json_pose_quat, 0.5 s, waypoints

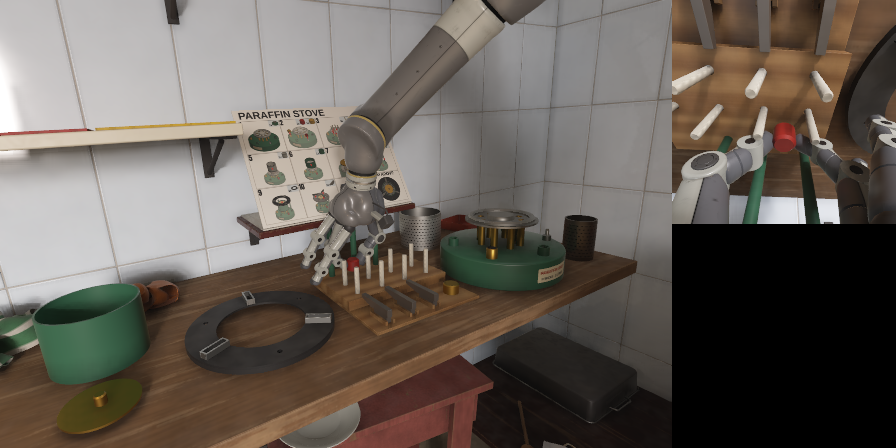R 680 358 72, 26 9 -96, -35 94 0, 21, tips 0 -23 175, 30 102 173, 0 21 177, -30 97 175. Base. Camera -77 487 355, 96 -12 -25, -14 -99 -6
{"arm": {"position": [0.680, 0.358, 0.072], "rotation": [0.138, -0.174, 0.975, 0.024], "gripper": 0.021, "thumb": [0.000, -0.023, 0.175], "index": [0.030, 0.102, 0.173], "middle": [0.000, 0.021, 0.177], "ring": [-0.030, 0.097, 0.175]}, "base": [0.000, 0.000, 0.000]}

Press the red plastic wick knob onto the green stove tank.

{"arm": {"position": [0.673, 0.357, 0.123], "rotation": [0.136, -0.177, 0.974, 0.026], "gripper": 0.007, "thumb": [0.000, -0.010, 0.170], "index": [0.030, 0.098, 0.175], "middle": [0.000, -0.001, 0.169], "ring": [-0.030, 0.094, 0.176]}}
